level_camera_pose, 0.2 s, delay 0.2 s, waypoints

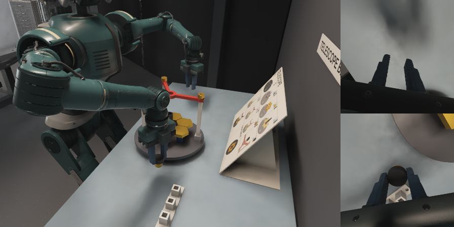R -34 505 598, 1 100 -2, 76 1 66, 34. L 106 472 1098, 0 100 0, 65 0 -76, 28. Base. Camera 1382, 1 50 87, 100 -1 0
R492626399501600498576501566034 L527618525500600500565500424028 B500500500

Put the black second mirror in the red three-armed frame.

R494604414501600498575501566000 L527618524500600501566501425028
